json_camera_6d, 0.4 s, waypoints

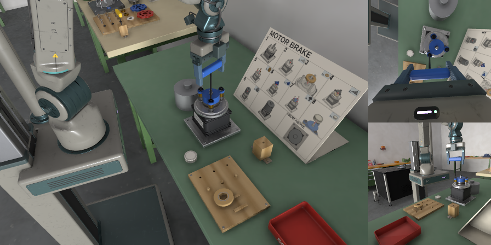R 79 -147 812, 8 70 71, 73 -52 44, 84. Base. Camera 737, -8 -71 -70
{"arm": {"position": [0.079, -0.147, 0.812], "rotation": [-0.675, -0.485, 0.557, 0.734, -0.521, 0.436], "gripper": 0.084}, "base": [0.000, 0.000, 0.000]}

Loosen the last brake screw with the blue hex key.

{"arm": {"position": [0.080, -0.146, 0.812], "rotation": [0.184, -0.704, 0.686, 0.980, 0.077, -0.185], "gripper": 0.074}, "base": [0.000, 0.000, 0.000]}
